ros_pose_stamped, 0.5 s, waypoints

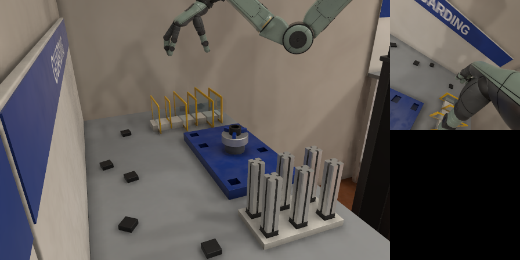R 663 -243 346, 0 0 -100, 100 -1 0, 115, tips 19 -13 148, 27 125 149, 5 126 150, -16 126 145. Base. Camera 902 872 532, -20 -89 -41, -97 24 -4
pose: {position: {x: 0.6634, y: -0.2429, z: 0.3455}, orientation: {x: -0.712, y: -0.702, z: 0.002, w: 0.002}}
gripper: {position: 0.1152}
thumb: {thumb_x: 0.0194, thumb_y: -0.0127, thumb_z: 0.1476}
index: {index_x: 0.0273, index_y: 0.1251, index_z: 0.1491}
middle: {middle_x: 0.0051, middle_y: 0.1257, middle_z: 0.1499}
ring: {ring_x: -0.0162, ring_y: 0.1261, ring_z: 0.1454}
base: {forward: 0.0000, left: 0.0000, turn_left: 0.000}

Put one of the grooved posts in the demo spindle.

pose: {position: {x: 0.6672, y: -0.2356, z: 0.3455}, orientation: {x: -0.712, y: -0.702, z: 0.001, w: 0.002}}
base: {forward: -0.0001, left: 0.0000, turn_left: -0.002}
